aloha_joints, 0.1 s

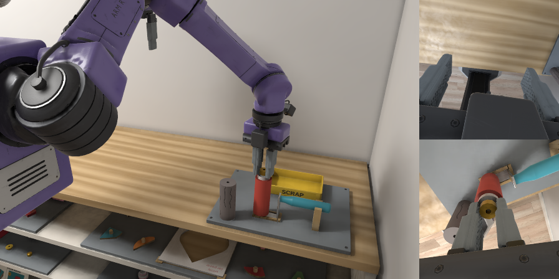R joints 129 -12 -38 105 67 -56 145, 460 -415 131, 0 0 -100, -17 -99 0, 21. L joints 129 -13 31 37 21 -113 66, 599 16 380, 0 0 -100, 0 -100 0, 94. Torso joints 805. Base. Camera -238 -583 537, 83 37 -42, 40 -92 -1
[2.251, -0.221, 0.546, 0.646, 0.359, -1.977, 1.151, 1.00, 2.252, -0.211, -0.666, 1.838, 1.176, -0.973, 2.527, 0.22, 0.805, 0.000, 0.000, 0.000]

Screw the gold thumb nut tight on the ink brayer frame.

[2.249, -0.223, 0.546, 0.642, 0.361, -1.980, 1.153, 1.00, 2.235, -0.226, -0.684, 1.833, 1.198, -0.994, 2.772, 0.00, 0.805, 0.000, 0.000, 0.000]
